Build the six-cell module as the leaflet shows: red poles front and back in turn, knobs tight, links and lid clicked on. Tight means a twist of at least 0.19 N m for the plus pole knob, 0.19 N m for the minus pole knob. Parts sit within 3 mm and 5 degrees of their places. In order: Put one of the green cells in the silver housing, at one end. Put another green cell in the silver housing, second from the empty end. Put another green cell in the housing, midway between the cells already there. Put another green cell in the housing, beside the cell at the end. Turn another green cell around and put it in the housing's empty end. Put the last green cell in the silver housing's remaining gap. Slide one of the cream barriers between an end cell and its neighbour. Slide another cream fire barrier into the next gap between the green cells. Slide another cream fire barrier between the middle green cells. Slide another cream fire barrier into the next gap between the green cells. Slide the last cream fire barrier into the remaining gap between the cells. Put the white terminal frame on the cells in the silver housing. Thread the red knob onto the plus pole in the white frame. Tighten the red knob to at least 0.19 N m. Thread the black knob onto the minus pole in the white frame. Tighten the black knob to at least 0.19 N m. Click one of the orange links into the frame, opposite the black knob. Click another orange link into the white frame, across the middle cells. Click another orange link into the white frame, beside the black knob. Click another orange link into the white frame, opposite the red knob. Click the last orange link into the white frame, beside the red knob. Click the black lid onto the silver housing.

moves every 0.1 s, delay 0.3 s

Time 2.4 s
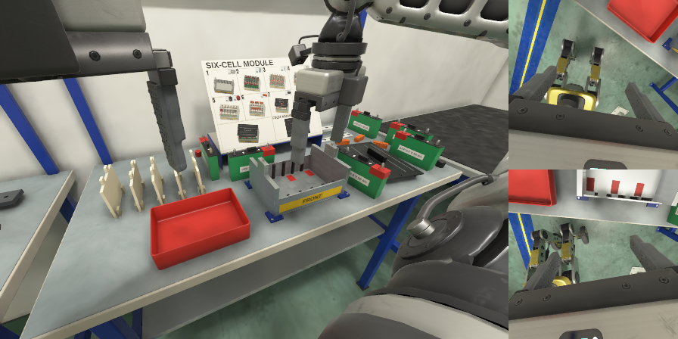C534 R528541326500600500574500568110e595501301 L471525276500600500574500568110e420483226 E458533

hold
B500500498
B499500493
B498500487
B498500480
B497500473
B496500467
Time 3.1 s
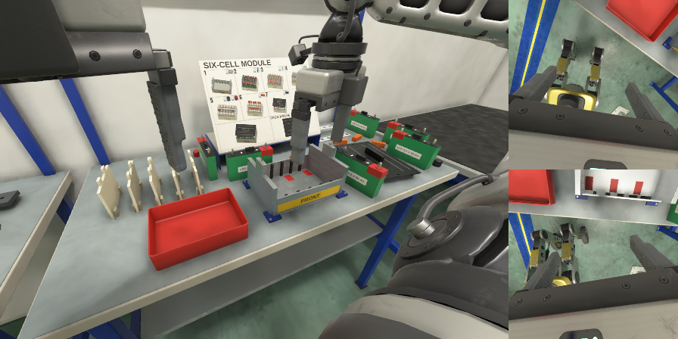C534 R529541326500600500574500568110e594501302 L471525276500600500574500568110e420483225 E458533

R501500500 L501500500 B496500461
B496500455
B495500450
B494501445
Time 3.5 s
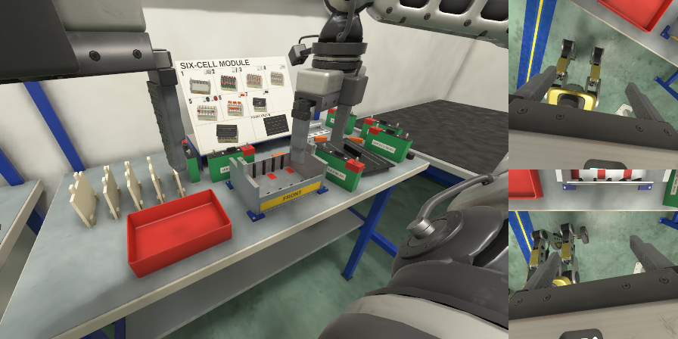C534 R529541326500600500574500568110e593501303 L471525276500600500574500568110e420483225 E458533

R501500499 B493501440
B492500435
B492500431
B492501428
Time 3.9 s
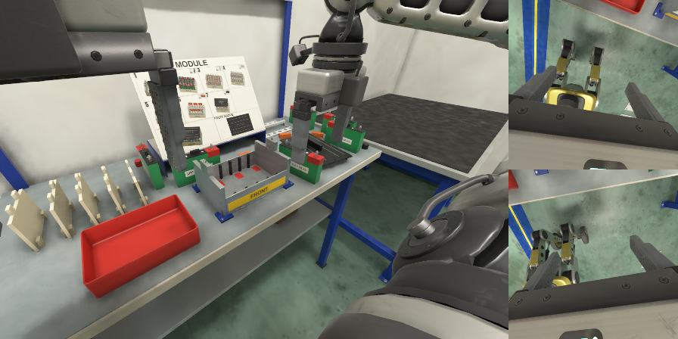C534 R529541326500600500574500568110e595501301 L471525276500600500574500568110e421483226 E458533

L500500500 B492501425
B492501422
B492500420
B491500419
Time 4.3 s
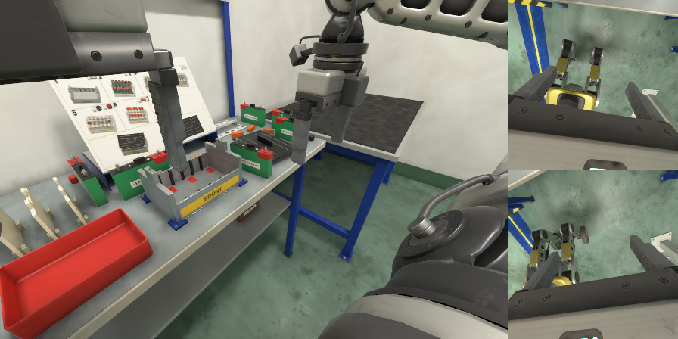C534 R529541326500600500574500568110e592501304 L471525276500600500574500568110e420483224 E458533

B491501418
B491501417
B491501417
R501500500 B491500418
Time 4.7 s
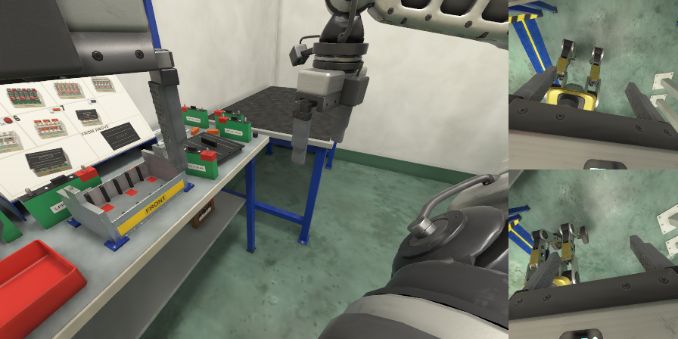C534 R529541326500600500574500568110e595501301 L472525276500600500574500568110e421483226 E458533

B491500419
B491501421
B491501423
B492501426
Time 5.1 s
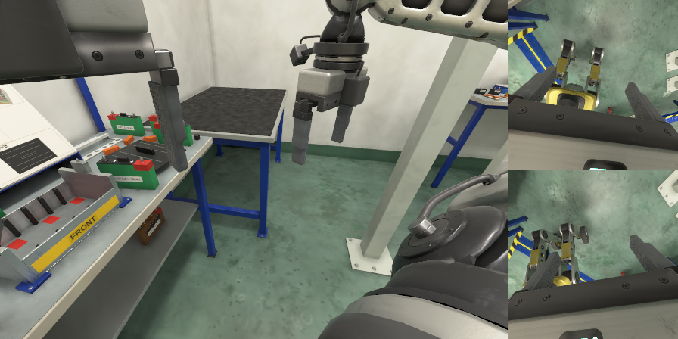C534 R529541326500600500574500568110e592501304 L472525276500600500574500568110e420483224 E458533

B493500429
R499500500 B493500433
B493500437
B493501441
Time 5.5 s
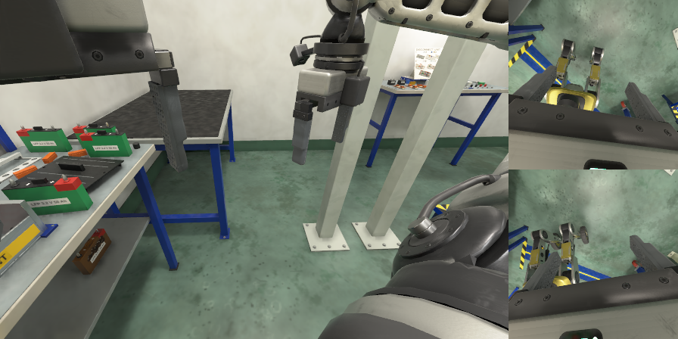C534 R529541326500600500574500568110e595501301 L472525276500600500574500568110e421483226 E458533

B494501446
B495500452
B495500458
R500500501 B496500463
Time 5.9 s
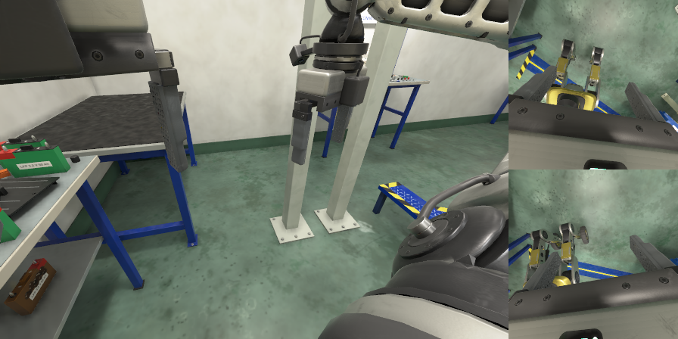C534 R529541326500600500574500568110e595501301 L472525276500600500574500568110e421483226 E458533

B497500469
R499500500 L499500500 B498500476
B498500482
R499500500 L499500499 B498500488
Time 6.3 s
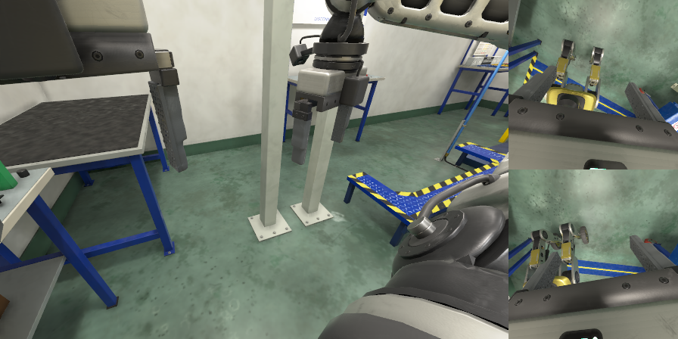C534 R529541326500600500574500568110e595501301 L472525276500600500574500568110e421483226 E458533

B500500495
B506500500
B518500501
B532500500
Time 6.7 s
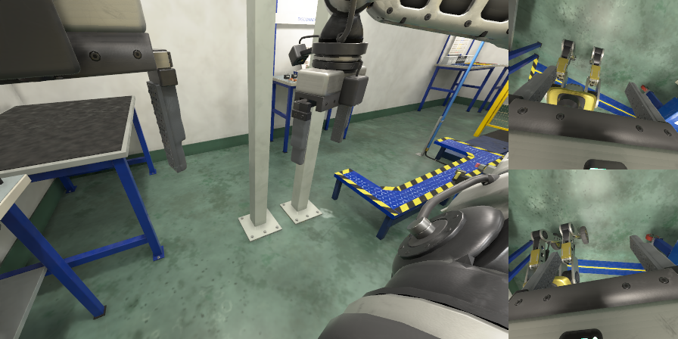C534 R529541326500600500574500568110e595501301 L471525275500600500574500568110e420483226 E458533

B545500499
B553500499
B558500500
B560500500
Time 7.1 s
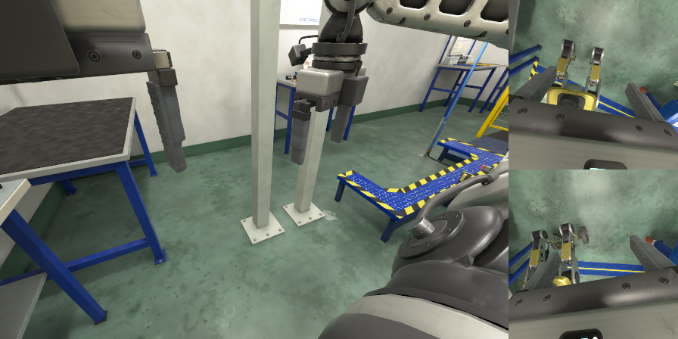C534 R528541326500600500574500568110e595501301 L471525275500600501574500568110e420483226 E458533

B559500500
B554500499
B546500499
B535500500
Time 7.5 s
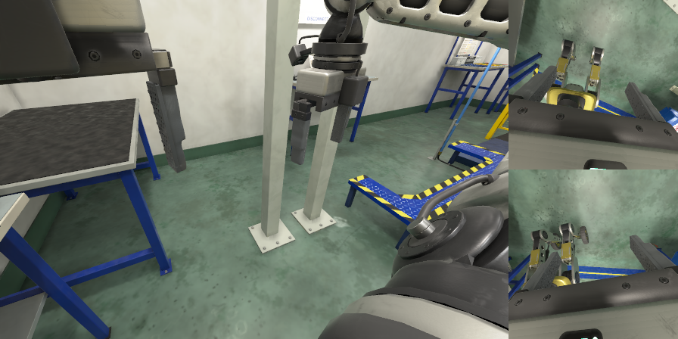C534 R529541326500600500574500568110e595501301 L471525275500600500574500568110e420483226 E458533

B521500500
B508500501
B502500504
B504500511
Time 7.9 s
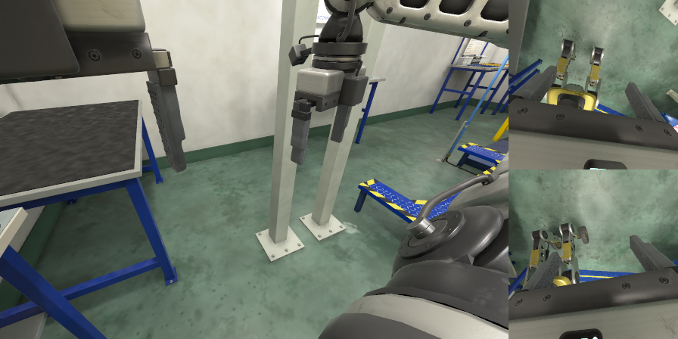C534 R529541326500600500574500568110e595501301 L471525275500600500574500568110e421482225 E458533

B508500519
B513500527
R499500500 B516501535
B519501542
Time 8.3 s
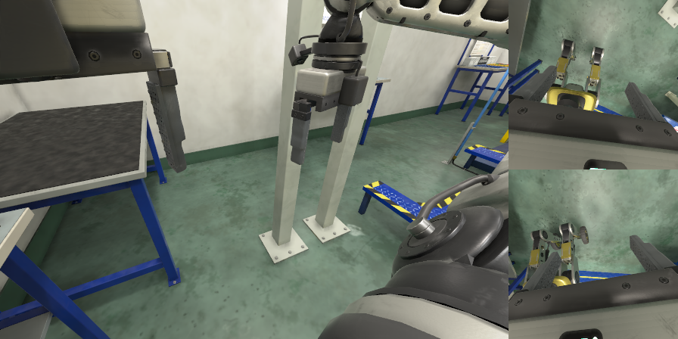C534 R529541326500600500574500568110e595501301 L471525275500600500574500568110e420483226 E458533

B522501549
R499500501 B525501555
L499500500 B527501561
R499500500 B529502566
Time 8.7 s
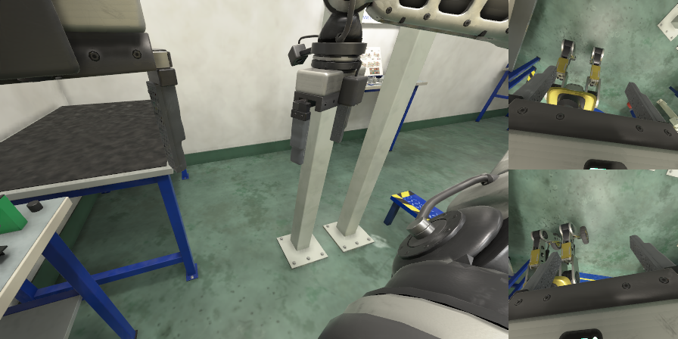C534 R528541326500600500574500568110e595501301 L471525275500600500574500568110e420483226 E458533

B531502570
B533502573
B534502577
B535503579
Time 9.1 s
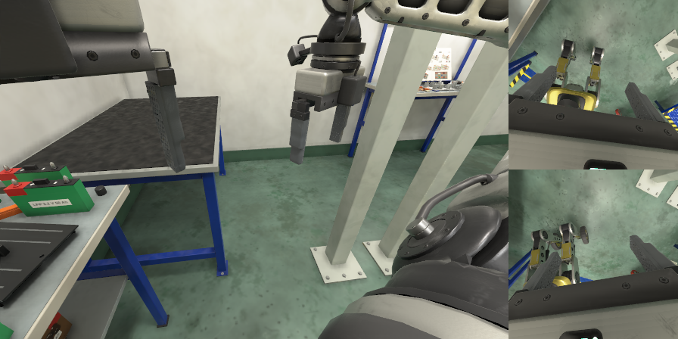C534 R528541326500600500574500568110e594500301 L471525275500600500574500568110e420483226 E458533

B536503581
B536503581
R499500500 B536502581
B535502580
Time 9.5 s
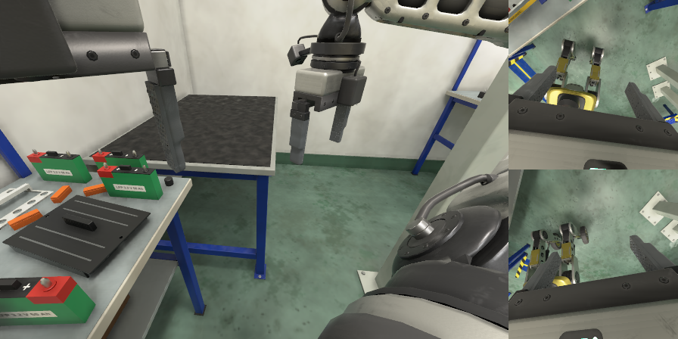C534 R528541326500600500574500568110e594500301 L471525275500600500574500568110e420483226 E458533

B534503578
B533503575
B532502572
B530502568
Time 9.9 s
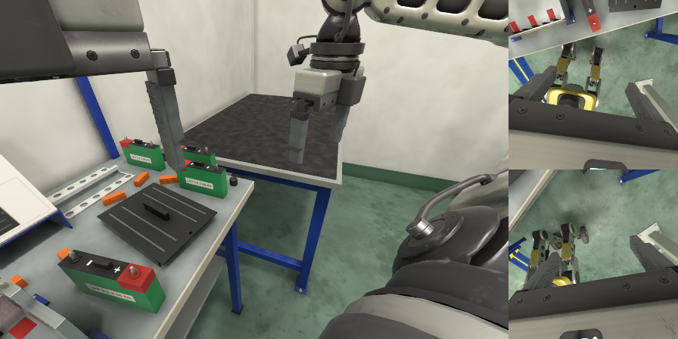C534 R528541326500600500574500568110e594500301 L471525275500600500574500568110e420483225 E458533

R501500500 B528502564
B526501558
B523501552
B520501546
